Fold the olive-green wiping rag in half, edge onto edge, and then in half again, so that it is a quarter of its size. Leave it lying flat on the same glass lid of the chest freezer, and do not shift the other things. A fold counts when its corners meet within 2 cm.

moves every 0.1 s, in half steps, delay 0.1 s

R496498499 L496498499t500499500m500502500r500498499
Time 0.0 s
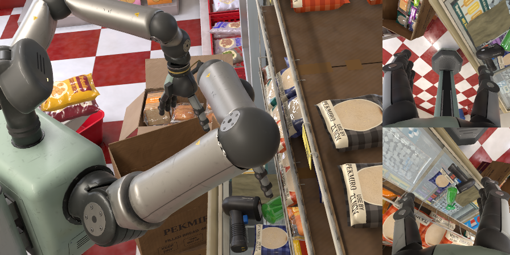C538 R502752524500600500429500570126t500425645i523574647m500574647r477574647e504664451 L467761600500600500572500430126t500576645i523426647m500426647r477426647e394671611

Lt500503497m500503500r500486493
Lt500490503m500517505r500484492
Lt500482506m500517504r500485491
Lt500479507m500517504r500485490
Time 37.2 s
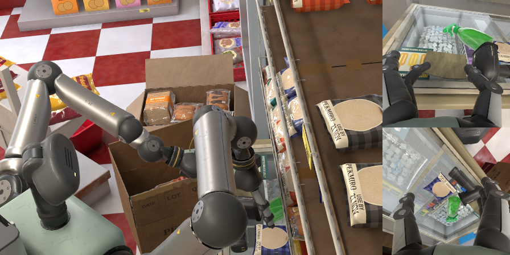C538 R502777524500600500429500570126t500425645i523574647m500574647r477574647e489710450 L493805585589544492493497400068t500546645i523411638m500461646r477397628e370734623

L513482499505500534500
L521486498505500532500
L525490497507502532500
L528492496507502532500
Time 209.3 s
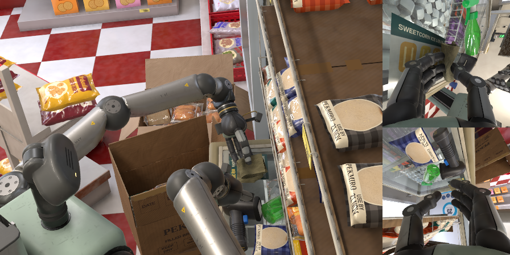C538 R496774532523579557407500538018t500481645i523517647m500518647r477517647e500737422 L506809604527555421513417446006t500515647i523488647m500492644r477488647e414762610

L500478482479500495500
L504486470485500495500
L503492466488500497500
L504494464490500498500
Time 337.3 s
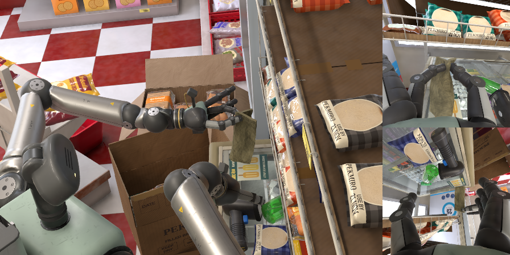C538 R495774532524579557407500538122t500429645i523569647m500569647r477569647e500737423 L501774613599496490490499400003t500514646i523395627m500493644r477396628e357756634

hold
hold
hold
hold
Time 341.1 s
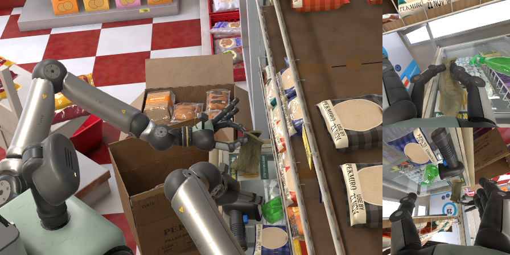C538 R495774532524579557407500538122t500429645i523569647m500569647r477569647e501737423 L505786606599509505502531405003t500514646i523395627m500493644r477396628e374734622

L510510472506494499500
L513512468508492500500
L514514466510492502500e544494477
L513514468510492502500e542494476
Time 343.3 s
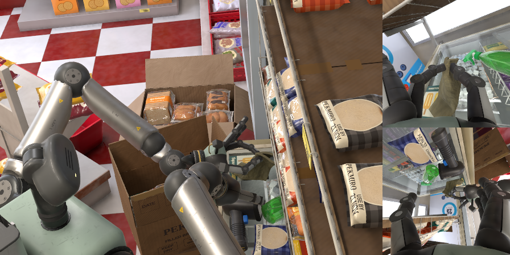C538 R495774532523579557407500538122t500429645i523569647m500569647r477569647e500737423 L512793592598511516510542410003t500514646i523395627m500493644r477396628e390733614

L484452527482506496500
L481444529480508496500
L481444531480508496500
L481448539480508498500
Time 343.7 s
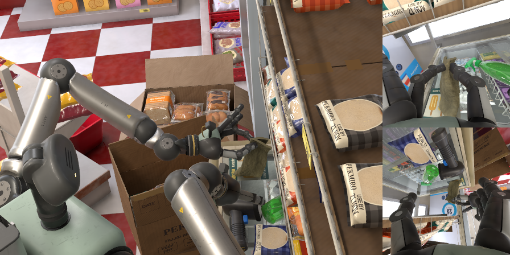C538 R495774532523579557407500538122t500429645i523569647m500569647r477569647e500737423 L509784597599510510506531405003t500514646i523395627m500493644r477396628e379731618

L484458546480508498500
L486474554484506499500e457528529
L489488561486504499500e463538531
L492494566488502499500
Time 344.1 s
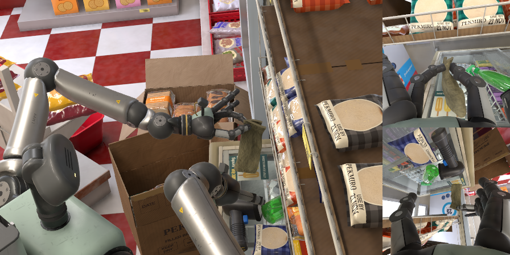C538 R495774532523579557407500538122t500429645i523569647m500569647r477569647e500737423 L506775607600509503502517401003t500514646i523395627m500493644r477396628e367733623

L494494566488502499500
L496496567490502498500
L498500565492500498500
L502500566494500501500
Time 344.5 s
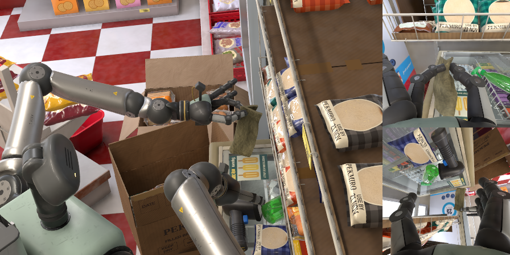C538 R495774532524579557407500538122t500429645i523569647m500569647r477569647e500737423 L504774621600509501500508400003t500514646i523395627m500493644r477396628e362739627

L504500564494500501500
L506498565
L504500564496500499500
L504500564494500499500
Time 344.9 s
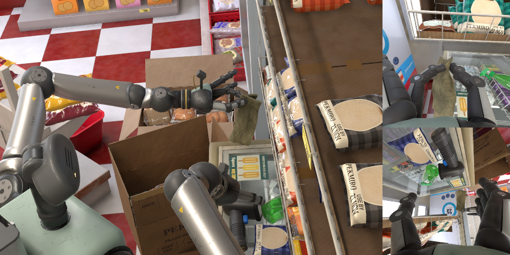C538 R495774532524579557407500538122t500429645i523569647m500569647r477569647e500737423 L506775636600509500500504400003t500514646i523395627m500493644r477396628e362743629

L505504562494500501500e512534513
L504520554496500501500
L502538546
L501550533500500500500
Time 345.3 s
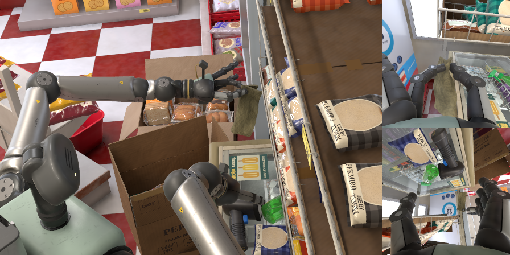C538 R495774532524579557407500538122t500429645i523569647m500569647r477569647e500737423 L507777650600509499499500400003t500514646i523395627m500494644r477396628e364750631

L500556520500500502500
L500560510
L500564502499500504500
L498562498501500504500
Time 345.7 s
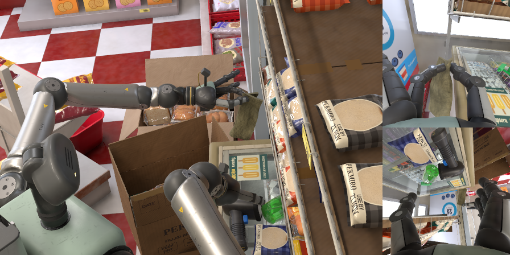C538 R495774532524579557407500538122t500429645i523569647m500569647r477569647e500737423 L507789655599510499499499400003t500514646i523395627m500494644r477396628e367757633

L497556497
L497546497500500502500
L498532498500500502500
L498516498
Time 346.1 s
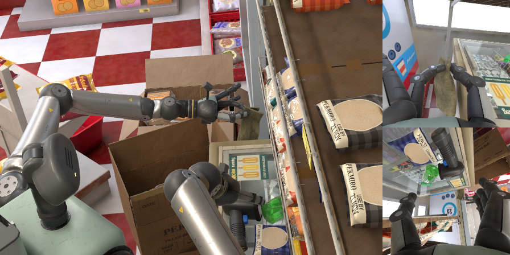C538 R495774532524579557407500538122t500429645i523569647m500569647r477569647e500737423 L507802655599513499499500400003t500514646i523395627m500494644r477396628e369762634

hold
hold
hold
hold
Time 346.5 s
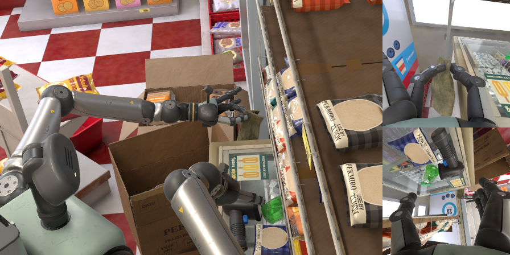C538 R495774532524579557407500538122t500429645i523569647m500569647r477569647e500737423 L507804655599513499499500400003t500514646i523395627m500494644r477396628e369764634

hold
hold
hold
hold
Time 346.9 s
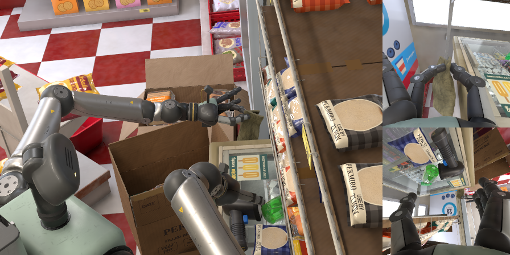C538 R495774532524579557407500538122t500429645i523569647m500569647r477569647e500737423 L507804655599513499499500400003t500514646i523395627m500494644r477396628e369763634

hold
hold
hold
hold
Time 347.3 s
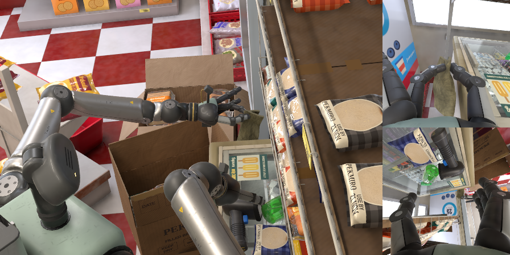C538 R495774532524579557407500538122t500429645i523569647m500569647r477569647e500737423 L507804655599513499499500400003t500514646i523395627m500494644r477396628e369763634

hold
hold
hold
hold
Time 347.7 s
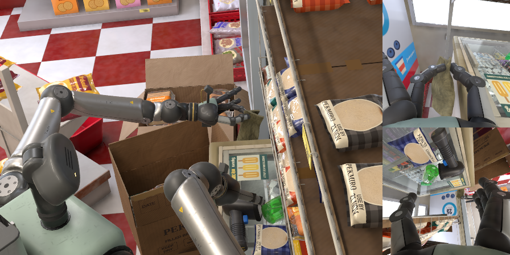C538 R495774532524579557407500538122t500429645i523569647m500569647r477569647e500737423 L507804655599513499499500400003t500514646i523395627m500494644r477396628e369763634

hold
hold
hold
hold
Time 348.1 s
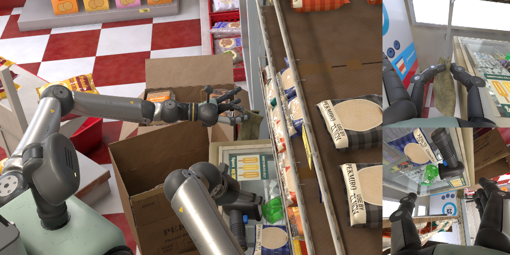C538 R495774532524579557407500538122t500429645i523569647m500569647r477569647e500737423 L507804655599513499499500400003t500514646i523395627m500494644r477396628e369763634

hold
hold
hold
hold
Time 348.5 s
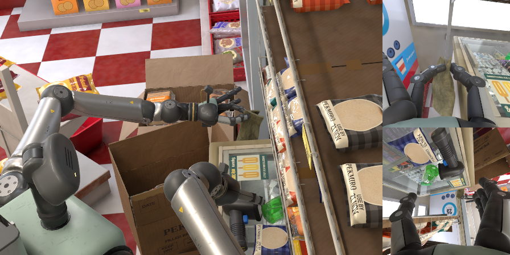C538 R495774532524579557407500538122t500429645i523569647m500569647r477569647e500737423 L507804655599513499499500400003t500514646i523395627m500494644r477396628e369763634

hold
hold
hold
L497504487502500500500
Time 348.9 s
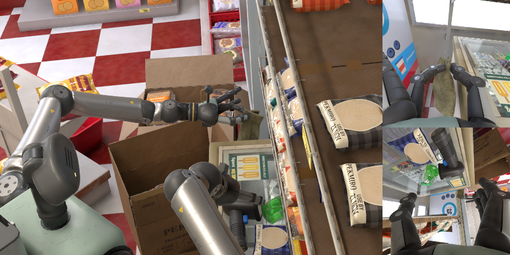C538 R495774532524579557407500538122t500429645i523569647m500569647r477569647e500737423 L507804655599513499499500400003t500514646i523395627m500494644r477396628e369763634

L495508474504502501500
L495512466506504499500
L494512460508504500500e507492497
L495510456510502502500e505488497
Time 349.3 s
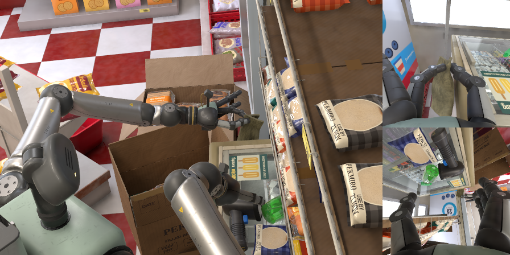C538 R495774532524579557407500538122t500429645i523569647m500569647r477569647e500737423 L507806650599514498498502400003t500514646i523395627m500494644r477396628e369763634

L496504454514504503500e503486497
L496502454516504503500e505482495
L496500452516502503500e514472491
L496500452514502503500e521462486
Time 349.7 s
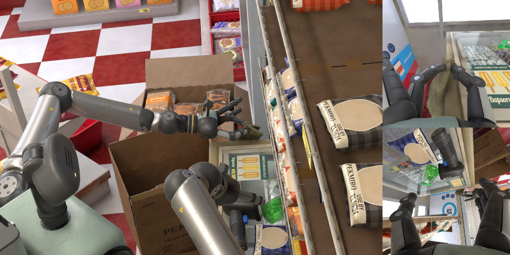C538 R495774532524579557407500538122t500429645i523569647m500569647r477569647e500737423 L506808641599516497495512401003t500514646i523395627m500494644r477396628e369760633

L498498452512502503500e527456481
L498498454510502502500e525460481
L497498456510502502500e525466481
L498496465506502501500e518474485
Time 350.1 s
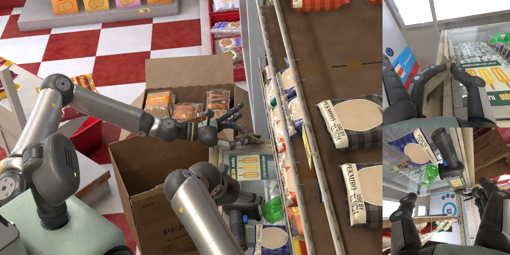C538 R495774532524579557407500538122t500429645i523569647m500569647r477569647e500737423 L506808632598518498494520402003t500514646i523395627m500494644r477396628e374751629

L500496473504502501500e512484490
L499498485
hold
L498498498
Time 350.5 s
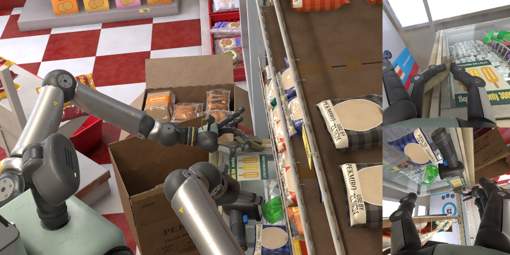C538 R495774532524579557407500538122t500429645i523569647m500569647r477569647e500737423 L506808625598519497493524403003t500514646i523395627m500494644r477396628e376747627

hold
hold
hold
hold
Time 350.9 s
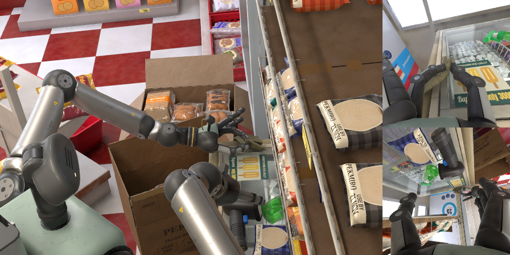C538 R495774532524579557407500538122t500429645i523569647m500569647r477569647e500737423 L506808625598519497493524403003t500514646i523395627m500494644r477396628e376747627

hold
L498498491500498500500
L496498481500496500500
L497500469502494500500
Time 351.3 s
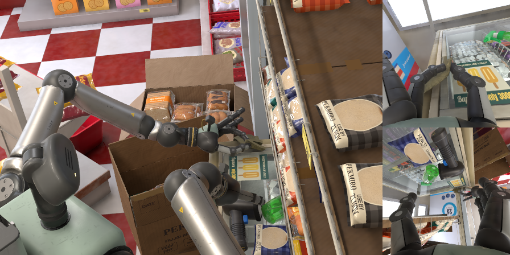C538 R495774532524579557407500538122t500429645i523569647m500569647r477569647e500737423 L506808624598519497493524403003t500514646i523395627m500494644r477396628e376746627

L498500463500492502500
L499500457498492502500e509498496
L499498457500492502500e506506501
L499498457500492502500
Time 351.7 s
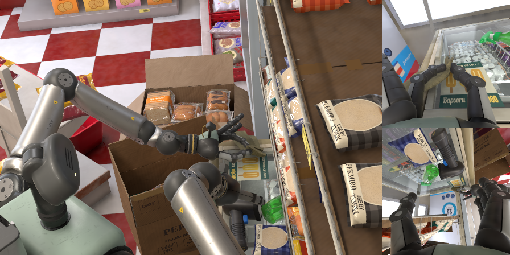C538 R495774532524579557407500538122t500429645i523569647m500569647r477569647e500737423 L506808618598520502497524403003t500514646i523395627m500494644r477396628e378745626

L501498459502494500500
L501498457502496500500
L501498457502496502500
L503498460503496503500
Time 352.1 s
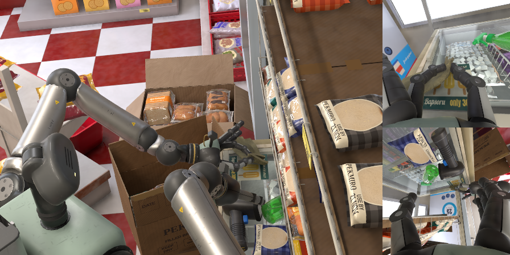C538 R495774532524579557407500538122t500429645i523569647m500569647r477569647e501737423 L507809607597521507502524403003t500514646i523395627m500493644r477396628e381745625

L502498462504496501500
L501498467
L499498475502498500500
hold
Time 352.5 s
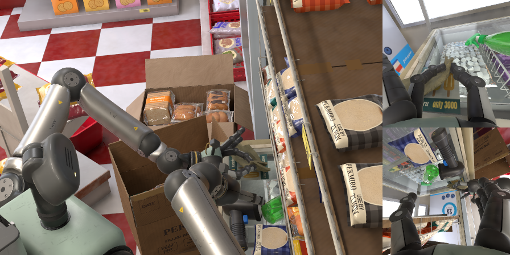C538 R495774532524579557407500538122t500429645i523569647m500569647r477569647e501737423 L508809599597522510504526404003t500514646i523395627m500493644r477396628e385743623

hold
L498498500
hold
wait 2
L497488505498500500500
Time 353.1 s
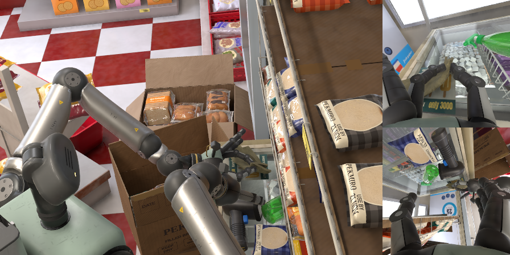C538 R495774532524579557407500538122t500429645i523569647m500569647r477569647e501737423 L508808598597522511505527404003t500514646i523395627m500493644r477396628e386742622

L495476515497502497500
L492460525495502495500
L493452531493502494500
L492446535493502494500
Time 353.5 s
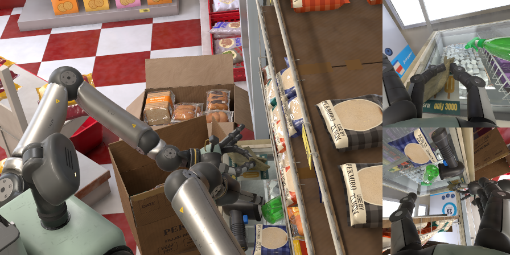C538 R495774532523579557407500538122t500429645i523569647m500569647r477569647e501737423 L508804601597521510505524403003t500514646i523395627m500493644r477396628e382741623

L492446537493502494500e462484504
L489446539491504494500e460488504
L487448540491506494500e457500511
L485450542489504494500e451518520
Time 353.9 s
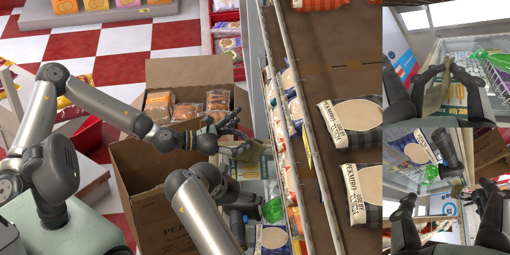C538 R495774532523579557407500538122t500429645i523569647m500569647r477569647e500737423 L506792609598517507504518402003t500514646i523395627m500493644r477396628e373738624

L485450542489504494500e453522520
L485452542489506494500
L487452542491506494500
L485462550493508496500
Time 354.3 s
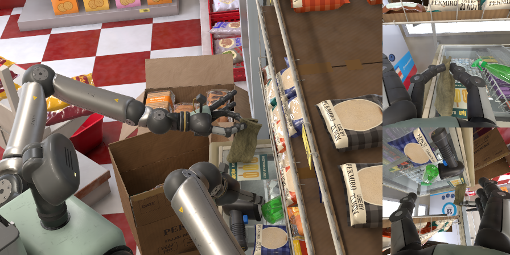C538 R495774532524579557407500538122t500429645i523569647m500569647r477569647e500737423 L503782618599513502500510401003t500514646i523395627m500493644r477396628e362741628

L482474555493510496500
L478486561493512496500
L480494563494514499500
L480500563496516499500e486540515
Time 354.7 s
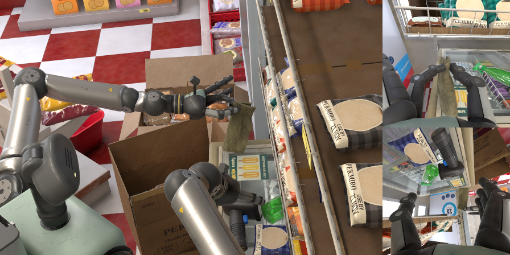C538 R495774532524579557407500538122t500429645i523569647m500569647r477569647e501737423 L500776630599510494493505400003t500514646i523395627m500494644r477396628e356744630

L480500563494516499500e491540514
L480502565494516499500e503536513
L484504562494518499500
L488520557496516499500
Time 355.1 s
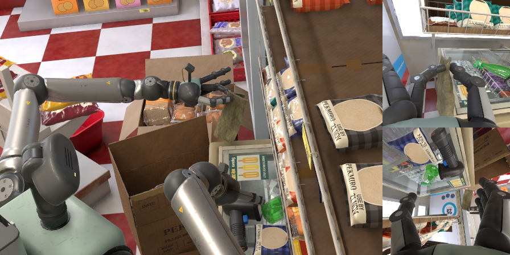C538 R495774532524579557407500538122t500429645i523569647m500569647r477569647e500737423 L495776644598509482481501402003t500514647i523395627m500494643r477396628e354752632

L491534549500514500500
L497544542502516502500
L499552533500516502500
L500558520500512500500
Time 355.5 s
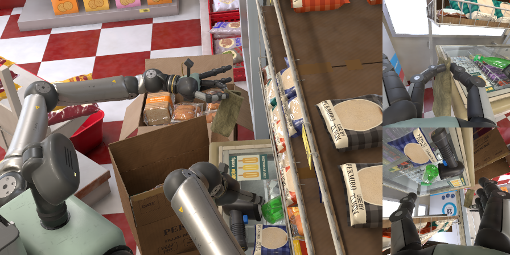C538 R495774532524579557407500538122t500429645i523569647m500569647r477569647e501737423 L494783655595510470470500405003t500514647i523395627m500494643r477396628e360760634

L500560510502508500500
L500558502502506502500
L498556498500504502500
L499546496500504500500
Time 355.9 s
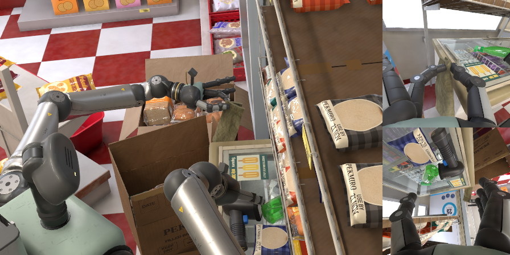C538 R495774532524579557407500538122t500429645i523569647m500569647r477569647e500737423 L494796658592511463462500407003t500514647i523395627m500494643r477396628e366770635

L499534496
L498514498
hold
hold
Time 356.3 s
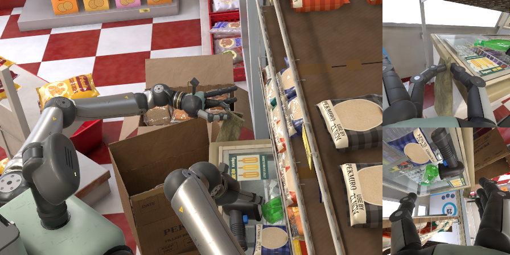C538 R495774532524579557407500538122t500429645i523569647m500569647r477569647e500737423 L494804658591511461461499408003t500514647i523395627m500494643r477396628e368775635

L498498500
hold
hold
hold
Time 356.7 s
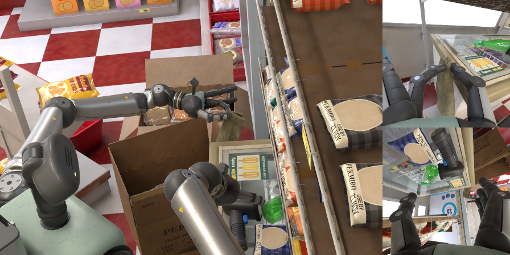C538 R495774532524579557407500538122t500429645i523569647m500569647r477569647e500737423 L494804658591511461461500408003t500514647i523395627m500494643r477396628e368775635

hold
L501502488502502500500
L505506479504502501500
L511510470504500501500
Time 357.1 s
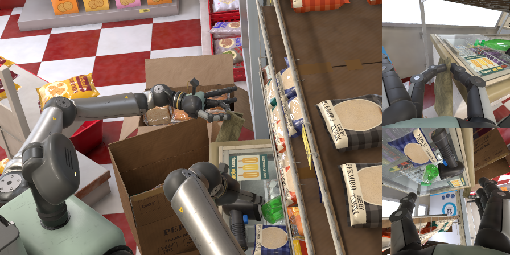C538 R495774532524579557407500538122t500429645i523569647m500569647r477569647e500737423 L494805657591512461460500408003t500514647i523395627m500494643r477396628e368775635

L512510464504500501500
L513508460506498501500e511478498
L515506460506496501500
L517500459506494501500
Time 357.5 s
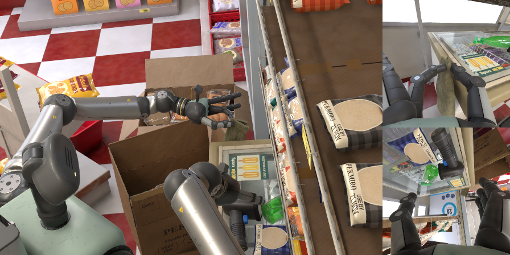C538 R495774532524579557407500538122t500429645i523569647m500569647r477569647e500737423 L497807650591514462461503408003t500514647i523395627m500494643r477396628e369772635

L519500461506494501500
L517500461506492501500
L516502463504492501500
L516498463504492501500
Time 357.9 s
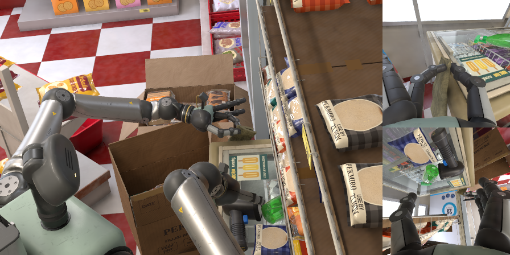C538 R495774532524579557407500538122t500429645i523569647m500569647r477569647e500737423 L501808641593516467465506406003t500514647i523395627m500494643r477396628e369766634

L517500461506490501500
L517496459506488501500
L517498459504486501500
L517498461506484501500
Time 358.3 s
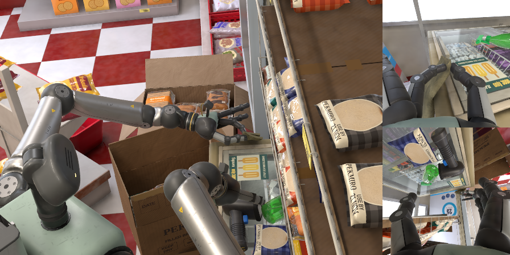C538 R495774532524579557407500538122t500429645i523569647m500569647r477569647e500737423 L506808633595518474473509404003t500514647i523395627m500494643r477396628e370761633

L514498462506486501500m500507497
L511496468504488499500
L508498475502492498500
L505498487502496500500
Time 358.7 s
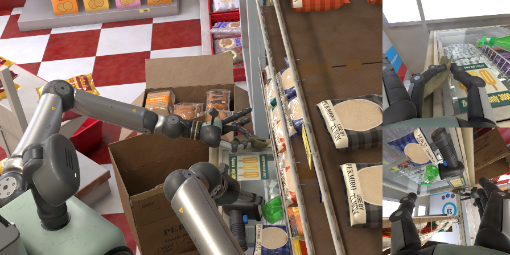C538 R495774532524579557407500538122t500429645i523569647m500569647r477569647e500737423 L509808626597519485483513402003t500514647i523395627m500494643r477396628e372758632

hold
hold
hold
hold
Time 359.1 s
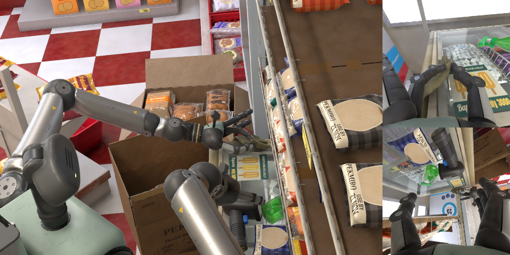C538 R495774532524579557407500538122t500429645i523569647m500569647r477569647e500737423 L510808624597519487484514402003t500514647i523395627m500494644r477396628e373757632

hold
L500498490500496500500
L501498478502492500500e511486494
L503498466506490501500
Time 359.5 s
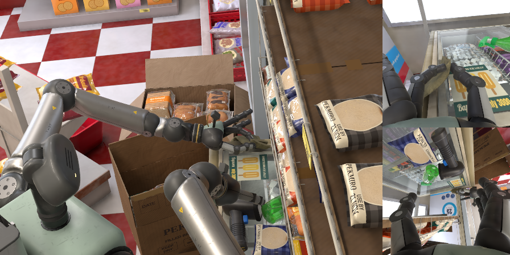C538 R495774532524579557407500538122t500429645i523569647m500569647r477569647e500737423 L510808624597519488486513402003t500514647i523395627m500494644r477396628e373757631

L507496461507486504500
L507498457505486503500
L506498454505486503500
L502498455505488503500
